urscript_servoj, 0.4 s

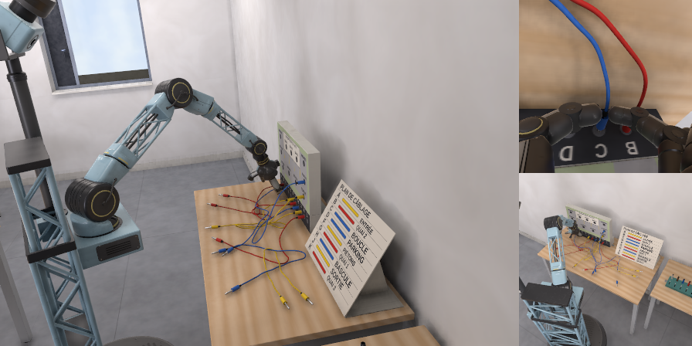R joints -22 51 -14 86 24 22 -81, 913 182 41, 39 6 -92, 21 97 15, 7, tips 0 -17 159, 30 117 163, 0 14 160, -30 116 164. Torso joints 471. Base. Camera -82 -1439 888, 45 81 -37, 86 -51 -7
servoj([-0.3824, 0.8943, -0.2525, 1.4948, 0.4106, 0.3900, -1.4142])
rq_move(243)
set_thumb([0.000, -0.017, 0.159])
set_index([0.030, 0.117, 0.163])
set_middle([0.000, 0.014, 0.160])
set_ring([-0.030, 0.116, 0.164])
set_torso([0.471])
set_base([0.000, 0.000, 0.0000])

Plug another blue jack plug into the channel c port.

servoj([-0.3646, 0.8912, -0.2217, 1.5192, 0.4045, 0.3323, -1.4571])
rq_move(255)
set_thumb([0.000, -0.007, 0.152])
set_index([0.030, 0.117, 0.164])
set_middle([0.000, -0.002, 0.152])
set_ring([-0.030, 0.117, 0.163])
set_base([0.000, 0.000, 0.0003])
